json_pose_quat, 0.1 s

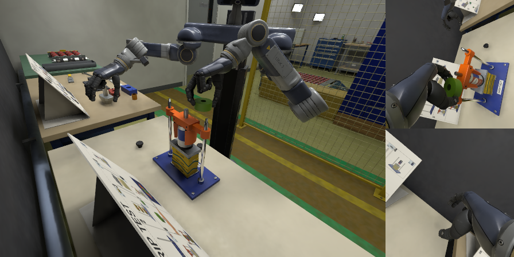R 542 -351 251, 32 -10 -94, 90 -28 33, 72, tips 15 3 125, 24 90 125, 7 90 125, -10 41 66, -21 39 60. L 507 34 300, 31 5 -95, -41 91 -8, 48, tips 15 -15 124, 23 -78 125, 6 -78 125, -10 -43 56, -22 -42 51. Base. Camera 1007 198 517, -80 -31 -51, -39 92 5
{"right": {"position": [0.542, -0.351, 0.251], "rotation": [0.136, 0.793, 0.585, 0.101], "gripper": 0.072, "thumb": [0.015, 0.003, 0.125], "index": [0.024, 0.090, 0.125], "middle": [0.007, 0.090, 0.125], "ring": [-0.010, 0.041, 0.066], "little": [-0.021, 0.039, 0.060]}, "left": {"position": [0.507, 0.034, 0.300], "rotation": [0.160, -0.214, 0.964, -0.008], "gripper": 0.048, "thumb": [0.015, -0.015, 0.124], "index": [0.023, -0.078, 0.125], "middle": [0.006, -0.078, 0.125], "ring": [-0.010, -0.043, 0.056], "little": [-0.022, -0.042, 0.051]}, "base": [0.000, 0.000, 0.000]}

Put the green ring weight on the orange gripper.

{"right": {"index": [0.023, 0.090, 0.125], "ring": [-0.010, 0.041, 0.065], "little": [-0.021, 0.039, 0.059]}, "left": {"position": [0.515, -0.006, 0.307], "rotation": [0.164, -0.206, 0.965, -0.013], "gripper": 0.033, "thumb": [0.016, -0.047, 0.116], "index": [0.022, -0.063, 0.123], "middle": [0.006, -0.063, 0.120], "little": [-0.021, -0.042, 0.051]}}
